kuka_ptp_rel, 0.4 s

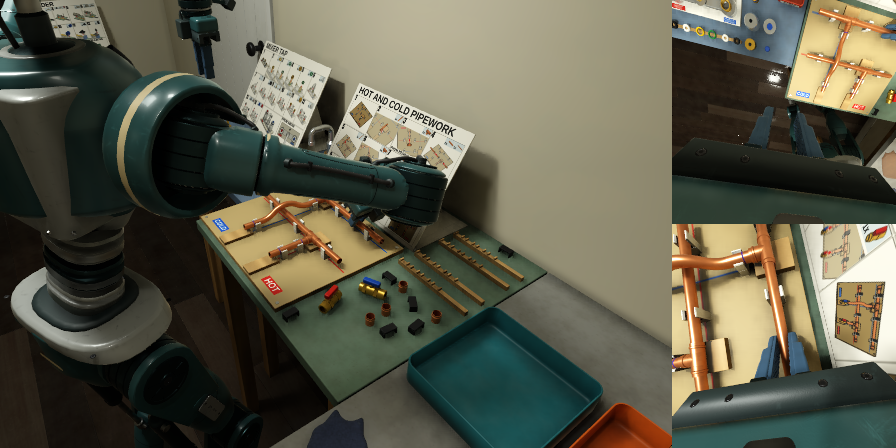R joints 66 50 -93 82 101 -42 -46, 522 -213 37, 21 48 -85, 92 -39 0, 14. L joints 130 34 -117 99 -58 84 32, 444 151 363, 0 0 -100, -40 -92 0, 30. Torso joints 470. Base. Camera -301 -658 683, 70 43 -58, 53 -85 1

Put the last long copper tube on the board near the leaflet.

R: PTP_REL {A1 -0.27, A2 0.22, A3 0.28, A4 -0.05, A5 0.68, A6 -0.09, A7 -0.60}
R: GRIP(28.7)
L: PTP_REL {A1 0.03, A2 -0.02, A3 0.01, A4 0.04, A5 0.01, A6 0.00, A7 0.06}
